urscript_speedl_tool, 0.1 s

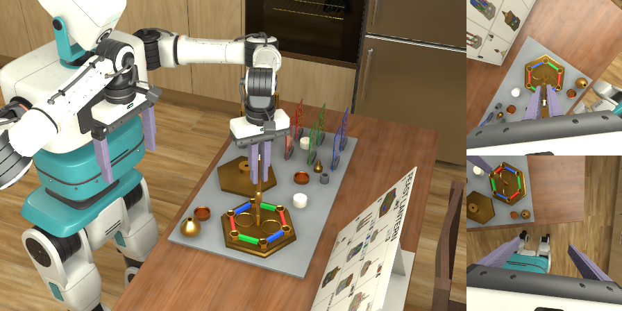R -237 829 1067, 0 100 0, -57 0 -82, 128. L 54 931 1133, 0 100 -2, -94 0 -34, 14. Base. Camera 1997, -1 61 79, 100 1 0

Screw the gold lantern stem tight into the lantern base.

speedl(in_tool([0.000, 0.000, 0.000, 0.00, 0.00, 0.00]), a=5) # right
rq_move(0) # right
speedl(in_tool([0.000, 0.000, 0.000, 0.00, 0.00, 0.00]), a=5) # left
rq_move(239) # left
set_base([0.000, 0.000, 0.00])
